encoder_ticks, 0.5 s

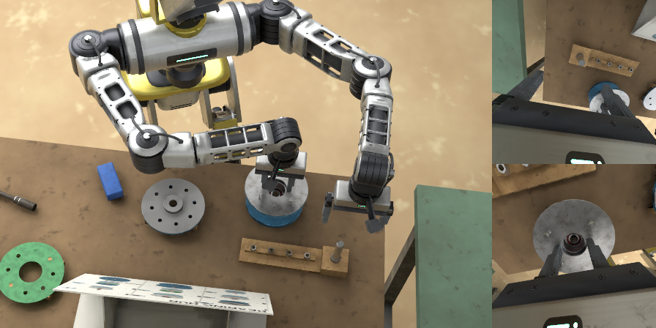R joints 91 -10 -85 73 -90 94 -74, 390 134 885, 0 0 -100, -39 -92 0, 48. L joints 103 30 -88 57 95 -103 5, 569 241 982, 0 0 -100, -39 -92 0, 110. Torso joints 309. Base. Camera 1249 -288 2466, -50 20 -84, 28 96 6
3085,1931,1078,2884,1023,3123,1212,48,3219,2388,1047,2691,3128,876,2101,110,309,0,0,2048

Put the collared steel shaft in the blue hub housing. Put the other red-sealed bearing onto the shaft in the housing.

3132,2028,1127,2990,1071,3176,1250,48,3219,2388,1047,2691,3128,875,2101,84,309,0,0,2048
